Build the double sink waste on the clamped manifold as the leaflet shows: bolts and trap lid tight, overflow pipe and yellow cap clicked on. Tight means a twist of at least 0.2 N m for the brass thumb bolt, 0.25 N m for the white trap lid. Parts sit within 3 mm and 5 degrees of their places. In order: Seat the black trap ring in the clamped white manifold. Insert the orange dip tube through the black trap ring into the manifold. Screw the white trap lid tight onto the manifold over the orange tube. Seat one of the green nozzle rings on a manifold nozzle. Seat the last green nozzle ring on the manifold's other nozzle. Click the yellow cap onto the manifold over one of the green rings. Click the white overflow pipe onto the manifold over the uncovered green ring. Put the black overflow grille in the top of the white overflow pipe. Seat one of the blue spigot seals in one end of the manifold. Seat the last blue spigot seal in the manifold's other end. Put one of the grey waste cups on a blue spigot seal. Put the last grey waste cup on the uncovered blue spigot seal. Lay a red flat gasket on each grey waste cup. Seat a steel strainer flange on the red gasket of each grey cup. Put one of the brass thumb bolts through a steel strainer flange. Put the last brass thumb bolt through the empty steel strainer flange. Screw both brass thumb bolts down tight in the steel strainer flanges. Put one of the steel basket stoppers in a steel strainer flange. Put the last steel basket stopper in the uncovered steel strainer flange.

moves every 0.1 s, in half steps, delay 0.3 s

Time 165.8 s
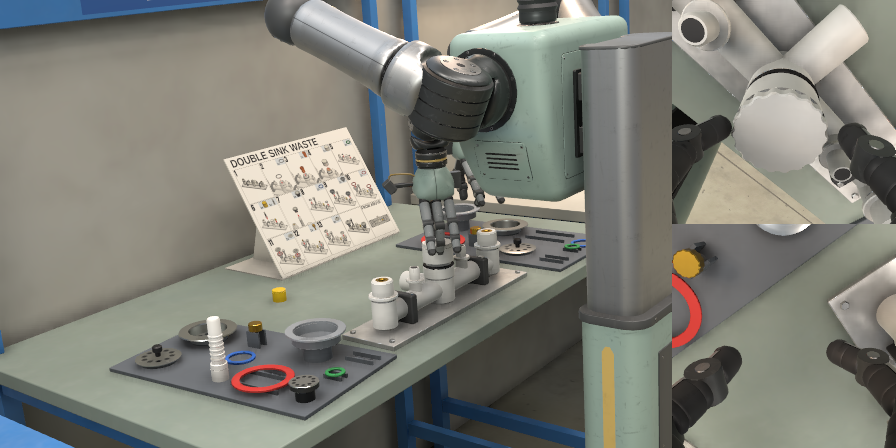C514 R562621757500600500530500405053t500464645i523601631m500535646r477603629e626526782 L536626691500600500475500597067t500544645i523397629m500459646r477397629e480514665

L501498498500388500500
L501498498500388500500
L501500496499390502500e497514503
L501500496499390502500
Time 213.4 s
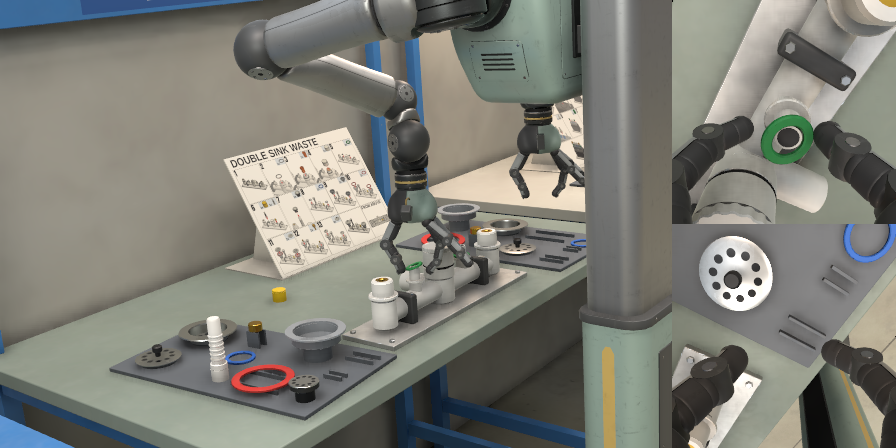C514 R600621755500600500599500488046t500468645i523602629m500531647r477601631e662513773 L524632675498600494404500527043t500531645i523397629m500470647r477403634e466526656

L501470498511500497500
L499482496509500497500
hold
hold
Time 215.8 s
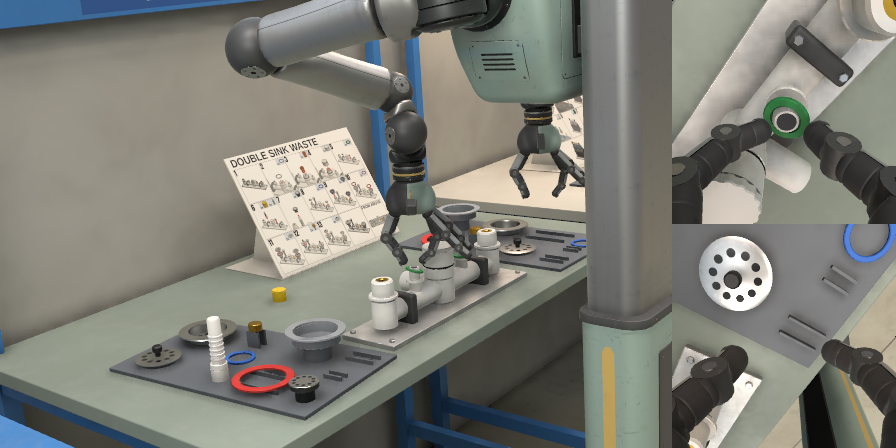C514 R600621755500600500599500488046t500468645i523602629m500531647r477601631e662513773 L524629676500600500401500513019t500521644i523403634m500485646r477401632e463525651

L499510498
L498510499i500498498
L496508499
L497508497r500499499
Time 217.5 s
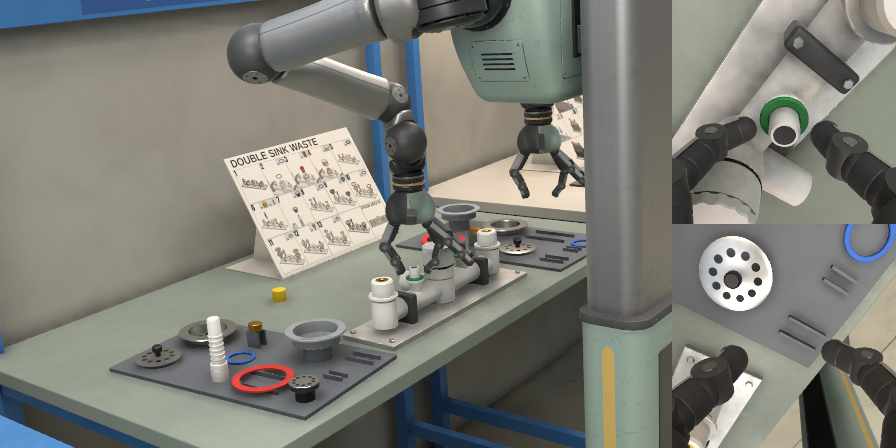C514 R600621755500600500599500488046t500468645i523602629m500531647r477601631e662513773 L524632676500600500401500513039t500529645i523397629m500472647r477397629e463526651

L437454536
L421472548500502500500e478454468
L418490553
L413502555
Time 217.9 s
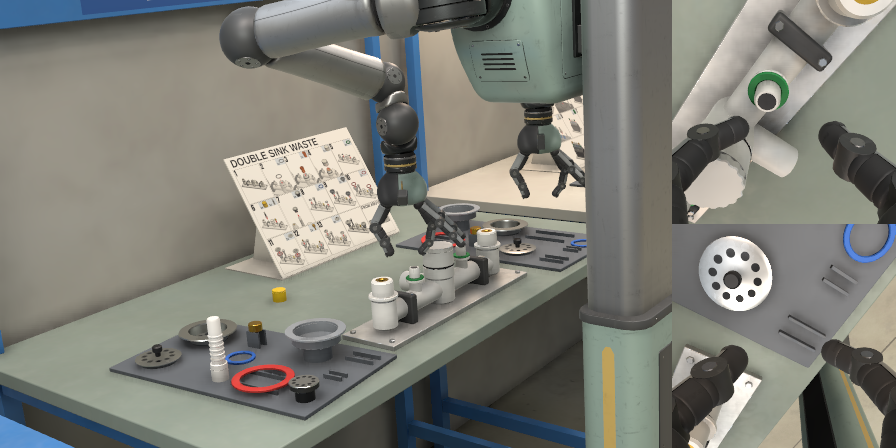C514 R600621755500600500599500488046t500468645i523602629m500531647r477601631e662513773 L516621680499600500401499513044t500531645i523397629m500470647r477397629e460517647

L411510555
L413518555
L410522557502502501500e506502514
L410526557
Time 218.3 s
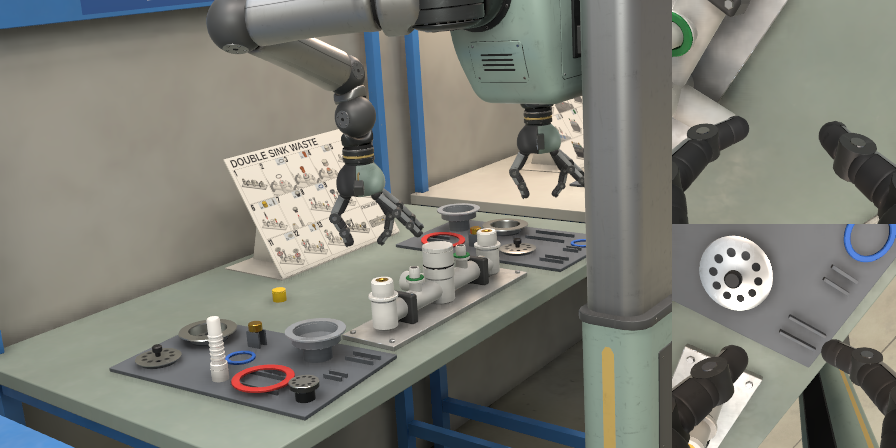C514 R600621755500600500599500488046t500468645i523602629m500531647r477601631e662513773 L498621693500600500401500514044t500532645i523397629m500470647r477397629e458513643

L411530553
L412534549
L414536550502502501500
L421540548
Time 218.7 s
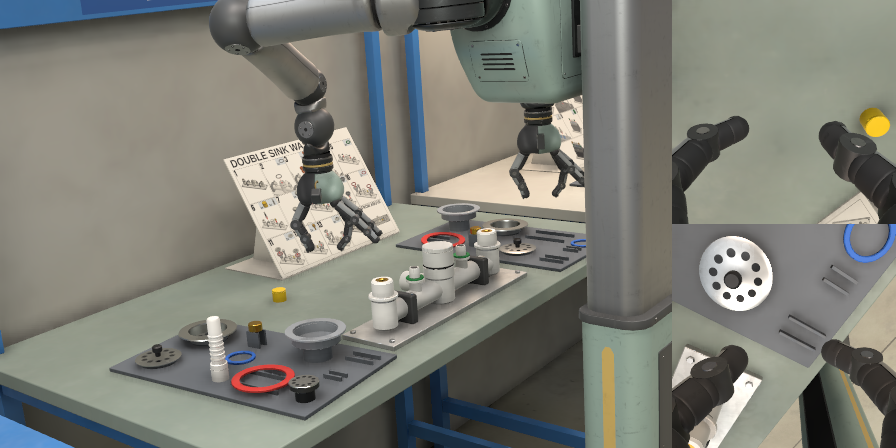C514 R600621755500600500599500488046t500468645i523602629m500531647r477601631e662513773 L478628705500600500401500515044t500532645i523397629m500470647r477397629e459515646

L428544547
L448542535
L467536521
L483522508
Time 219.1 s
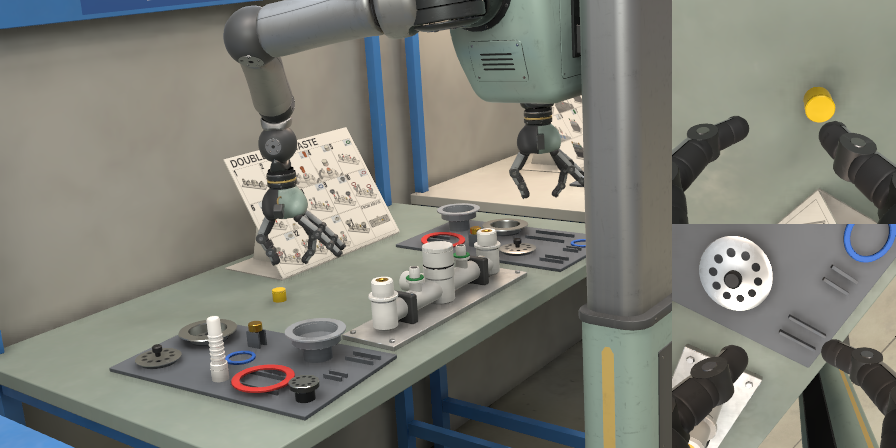C514 R600621755500600500599500488046t500468645i523602629m500531647r477601631e662513773 L460637717501600500401501516044t500532645i523397629m500470647r477397629e465522655

hold
L499498496
hold
L501500496
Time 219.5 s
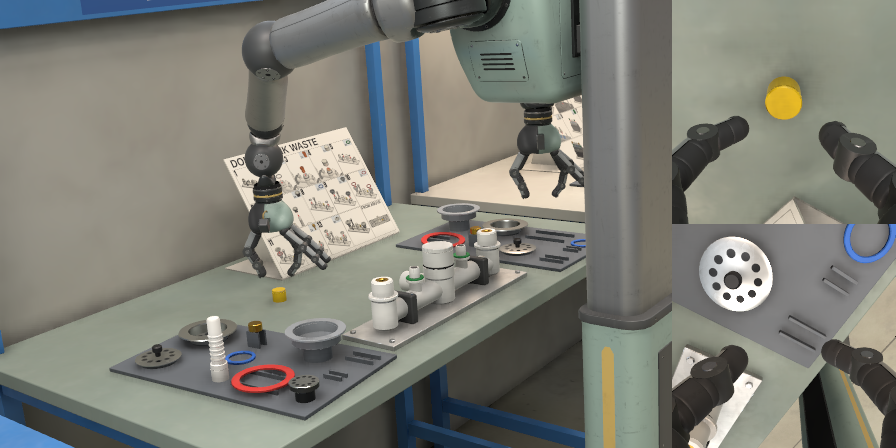C514 R600621755500600500599500488046t500468645i523602629m500531647r477601631e662513773 L455642720500600500401500516044t500532645i523397629m500470647r477397629e469527660

L503512497
L504526495
L504534495
L501534496
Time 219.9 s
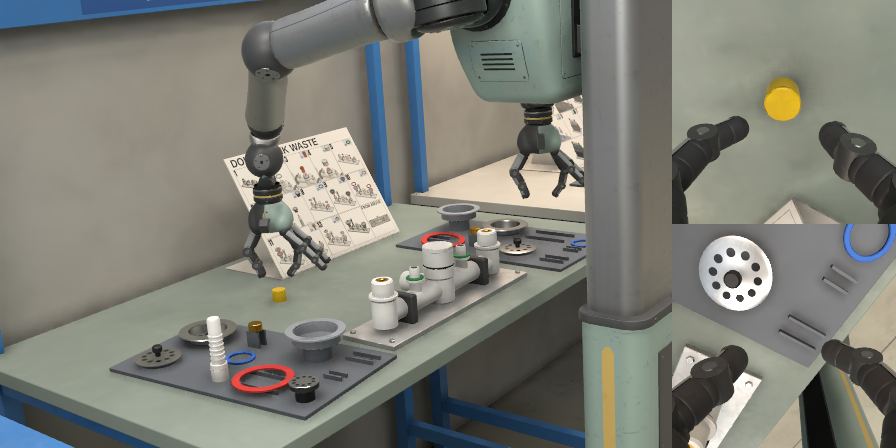C514 R600621755500600500599500488046t500468645i523602629m500531647r477601631e662513773 L455643720500600500401500515044t500532645i523397629m500470647r477397629e469528660

L503528497
L503518497
L503508497
hold
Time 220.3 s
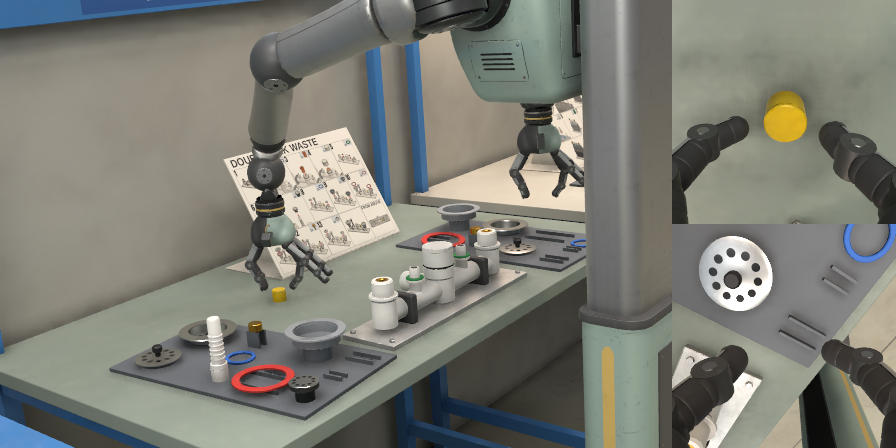C514 R600621755500600500599500488046t500468645i523602629m500531647r477601631e662513773 L456651720500600500401500515044t500532645i523397629m500470647r477397629e473533662

hold
L499502498t500498500m500502500
L496504499t500495500m500505500
Lt500491500m500508500
Lt500490500m500510500
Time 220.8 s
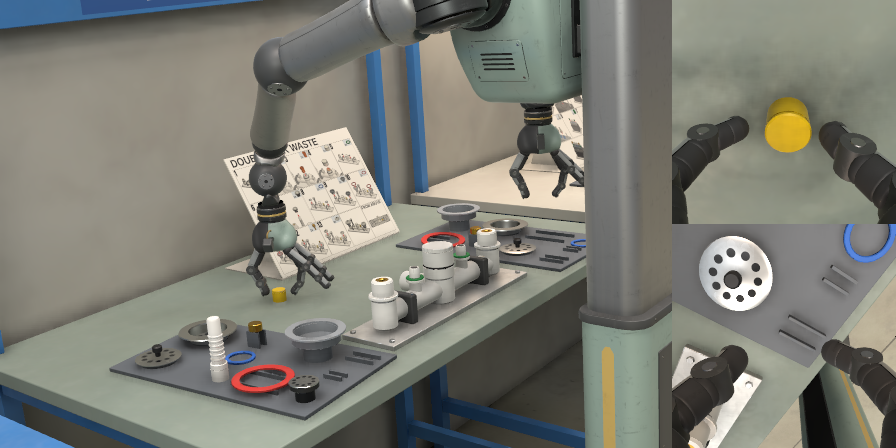C514 R600621755500600500599500488046t500468645i523602629m500531647r477601631e662513773 L456652720500600500401500515044t500532645i523397629m500470647r477397629e473534662

L499498496t500496499i500501501m500506499r500501501
Lt500499500i500499500m500501500r500500501
Lt500498499m500504499
Lt500491498i500503503m500513496r500504503
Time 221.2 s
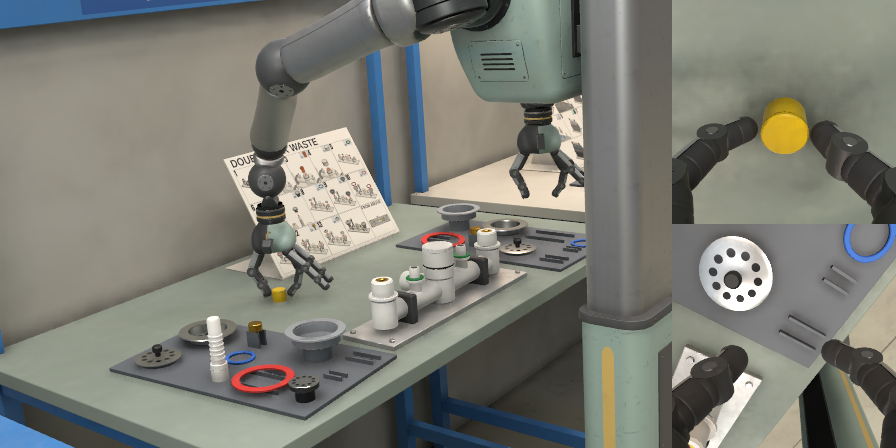C514 R600621755500600500599500488046t500468645i523602629m500531647r477601631e662513773 L456653720500600500401500516027t500523645i523397629m500479647r477397629e474535662

L501496496t500485495i500506505m500521492r500506505
L501490496t500484494i500508507m500523490r500507505
L501484498t500484494i500507506r500505504
L501480498i500506505r500503502
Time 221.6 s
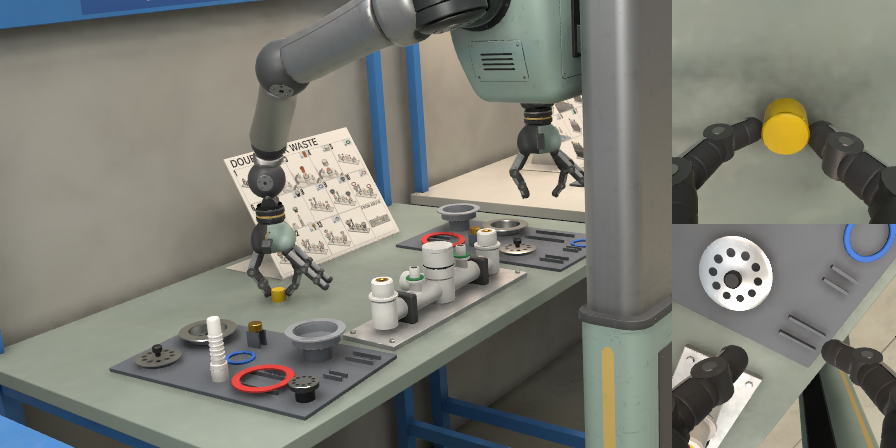C514 R600621755500600500599500488046t500468645i523602629m500531647r477601631e662513773 L456653720500600500401500515023t500522644i523400632m500481646r477403634e474535662

L501476496t500485495i500506504r500502501
L502476494
L502482494i500503502r500504502e496484507
L501492496498500499500i500505503r500505503e506492508
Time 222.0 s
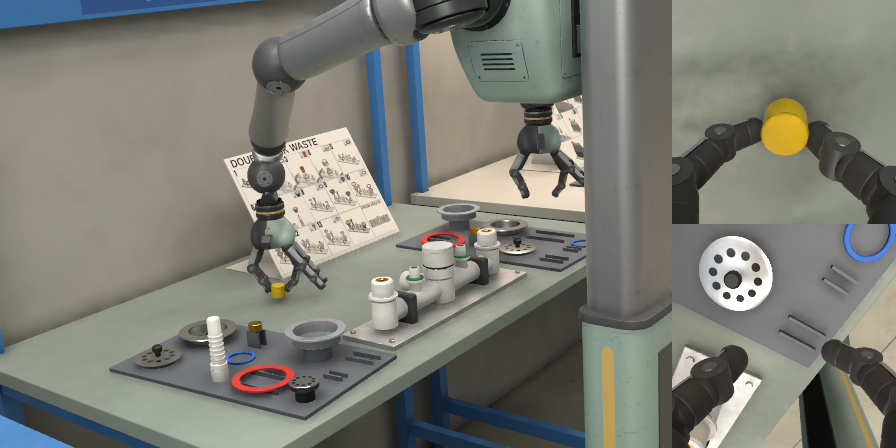C514 R600621755500600500599500488046t500468645i523602629m500531647r477601631e662513773 L455649720500600500401500515022t500521644i523407637m500481646r477410639e472532661

Lr500506503
hold
L501496496i500503501r500504502
L511484493i500503501m500522491r500504502
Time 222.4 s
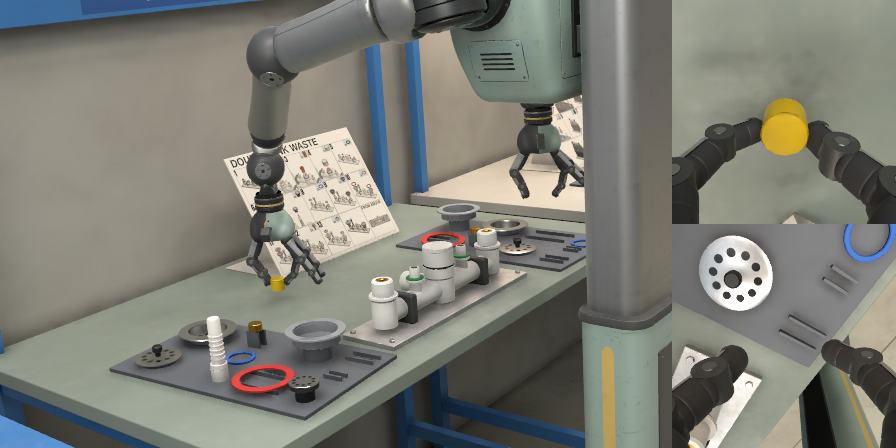C514 R600621755500600500599500488046t500468645i523602629m500531647r477601631e662513773 L456647720500600500401500515022t500521644i523413641m500481646r477414641e471530661

L522468488
L546456486500502500500t500486495i500504502r500503501
L567452486i500505502r500503501
L583452487
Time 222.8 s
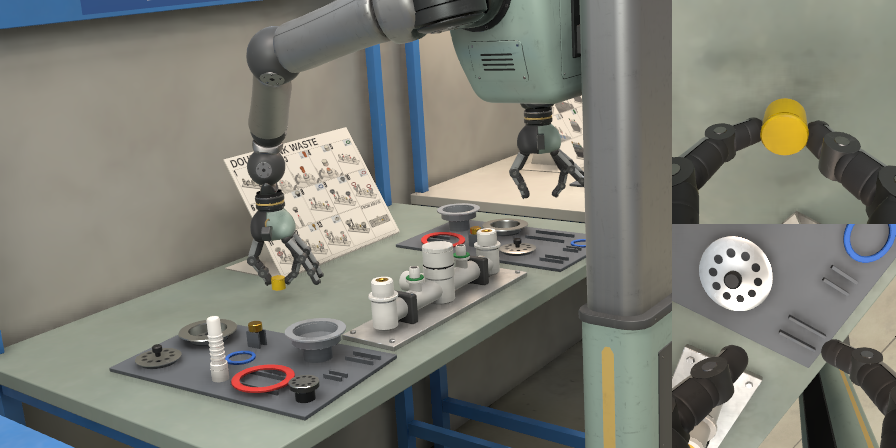C514 R600621755500600500599500488046t500468645i523602629m500531647r477601631e662513773 L457645719500600500401500515022t500521644i523417643m500481646r477419644e469527659

L589456487500502500500
L592458486e498474501
L592456486
L594462484
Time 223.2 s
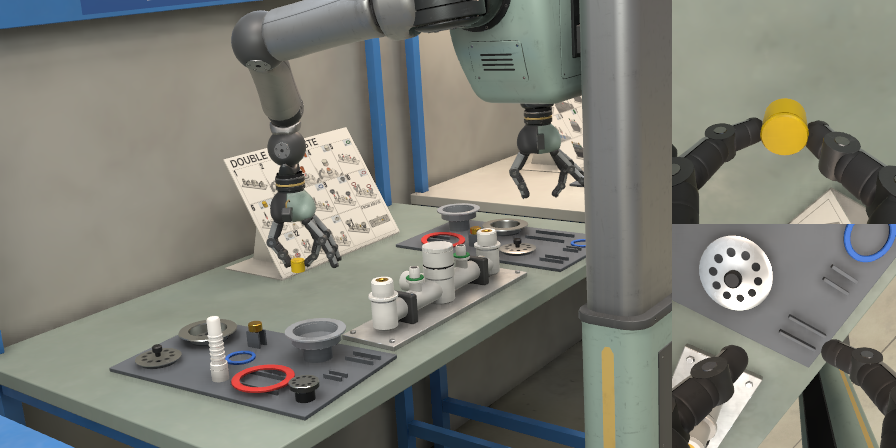C514 R600621755500600500599500488046t500468645i523602629m500531647r477601631e662513773 L472635717500600500401500516022t500521644i523422645m500481646r477422645e465520655

L597468483
L599470482500502500500
L602468480
L599470482e523492534
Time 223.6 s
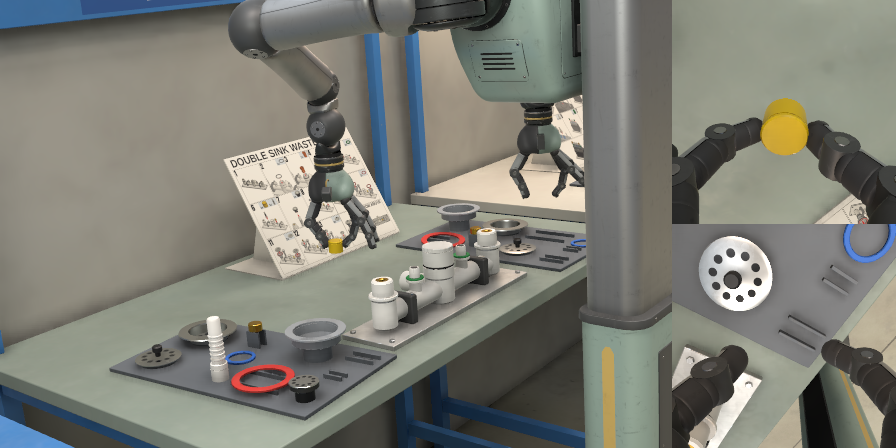C514 R600621755500600500599500488046t500468645i523602629m500531647r477601631e662513773 L493626714499600500401499517022t500521644i523422645m500481646r477422645e466517657

L601474482499502498500e530496540
L599480483e537504544
L601484482500502500500e545504551
L598490485e554488558
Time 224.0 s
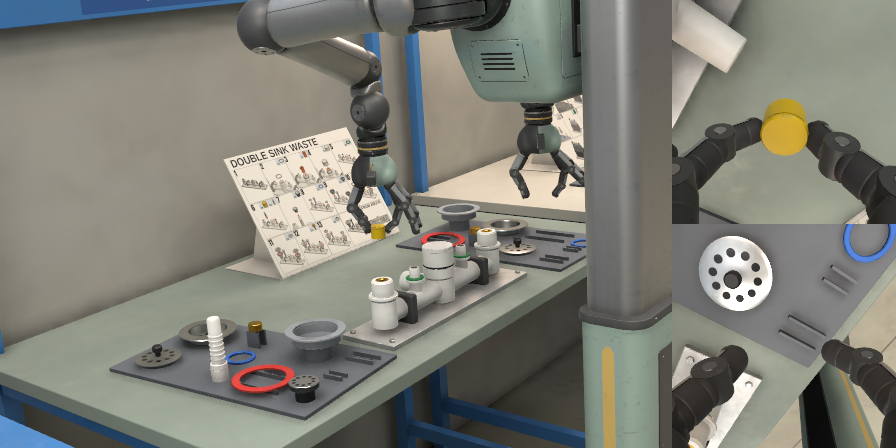C514 R600621755500600500599500488046t500468645i523602629m500531647r477601631e662513773 L515620711499600500402499518022t500521644i523422645m500481646r477422645e470516664

L596496487500502500500e558488557
L588512486e557508548
L571528486
L541534489
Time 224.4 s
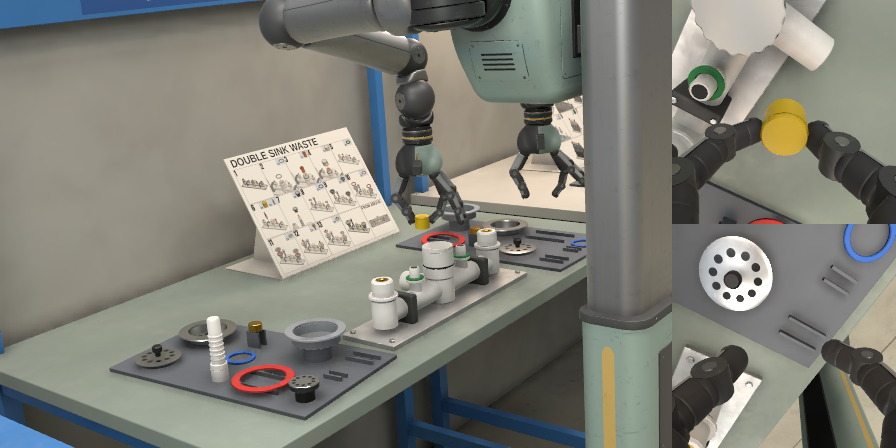C514 R600621755500600500599500488046t500468645i523602629m500531647r477601631e662513773 L537617708499600500402499519022t500521644i523422645m500481646r477422645e482514676

L514534494
L501520496
hold
hold
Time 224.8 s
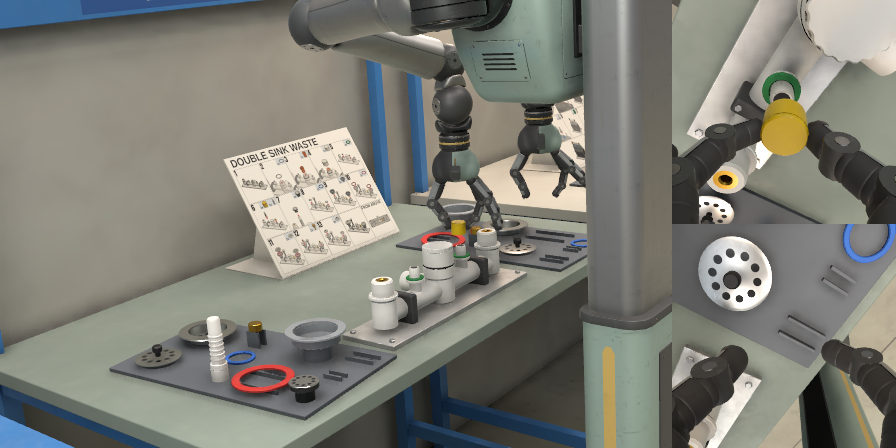C514 R600621755500600500599500488046t500468645i523602629m500531647r477601631e662513773 L550623706499600500402499520022t500521644i523422645m500481646r477422645e489520681

hold
L501504496499500498500
L499508496497500495500
L499508496499500496500
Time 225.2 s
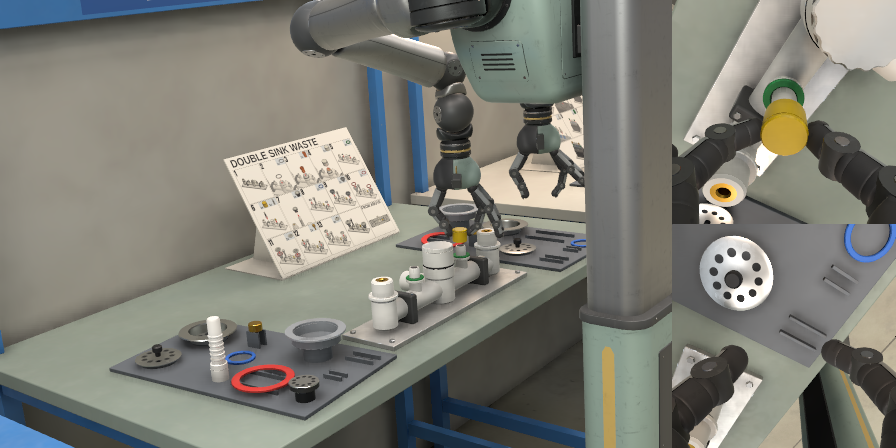C514 R600621755500600500599500488046t500468645i523602629m500531647r477601631e662513773 L550625706500600500402500520022t500521644i523422645m500481646r477422645e489521681

L501508496
hold
hold
hold
